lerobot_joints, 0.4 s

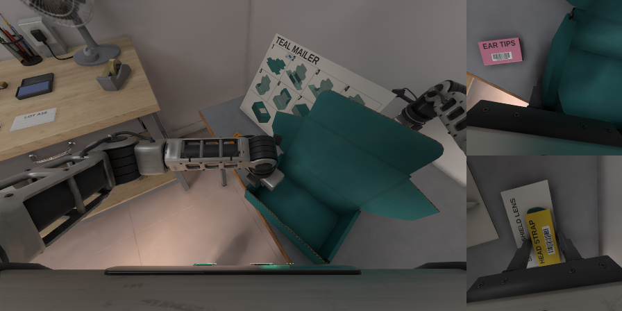R joints 51 47 -34 35 -115 76 125, 519 -530 41, 17 11 -98, 52 -86 0, 54. L joints 54 5 -89 93 45 -81 43, 351 -93 23, 16 -15 -98, -72 -70 -1, 9. Torso joints 461. Base. Head 0 56. Camera 111 0 522, 56 0 -83, 0 -100 0
{"right_j1.pos": 50.8, "right_j2.pos": 46.5, "right_j3.pos": -33.7, "right_j4.pos": 35.3, "right_j5.pos": -115.3, "right_j6.pos": 75.7, "right_j7.pos": 125.1, "right_grip.pos": 49, "left_j1.pos": 53.9, "left_j2.pos": 4.5, "left_j3.pos": -88.9, "left_j4.pos": 92.6, "left_j5.pos": 45.2, "left_j6.pos": -80.7, "left_j7.pos": 42.8, "left_grip.pos": 8, "t1.pos": 461.5, "forward.pos": 0.0, "left.pos": 0.0, "turn_left.pos": 0.0, "pan.pos": -0.1, "tilt.pos": 56.1}

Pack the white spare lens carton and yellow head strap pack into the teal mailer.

{"right_j1.pos": 48.2, "right_j2.pos": 48.0, "right_j3.pos": -33.3, "right_j4.pos": 40.5, "right_j5.pos": -114.7, "right_j6.pos": 76.1, "right_j7.pos": 128.1, "right_grip.pos": 94, "left_j1.pos": 53.8, "left_j2.pos": 4.7, "left_j3.pos": -88.9, "left_j4.pos": 92.7, "left_j5.pos": 45.3, "left_j6.pos": -80.6, "left_j7.pos": 42.8, "left_grip.pos": 6, "t1.pos": 461.5, "forward.pos": -0.1, "left.pos": 0.0, "turn_left.pos": 0.0, "pan.pos": -0.1, "tilt.pos": 56.0}
